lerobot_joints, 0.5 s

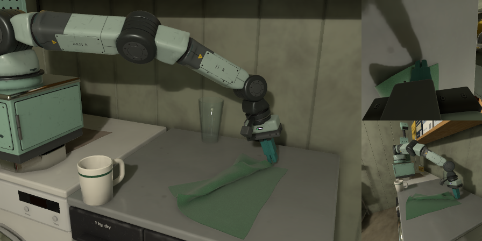R joints -12 87 38 43 -54 41 -43, 668 271 24, 32 15 -93, 95 -3 32, 2. Camera 820 -673 440, -41 86 -31, 90 43 0
{"j1.pos": -11.7, "j2.pos": 87.0, "j3.pos": 38.2, "j4.pos": 42.7, "j5.pos": -54.2, "j6.pos": 40.7, "j7.pos": -43.5, "grip.pos": 2}

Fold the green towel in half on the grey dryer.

{"j1.pos": -11.7, "j2.pos": 87.0, "j3.pos": 37.0, "j4.pos": 42.7, "j5.pos": -54.8, "j6.pos": 37.4, "j7.pos": -40.5, "grip.pos": 14}
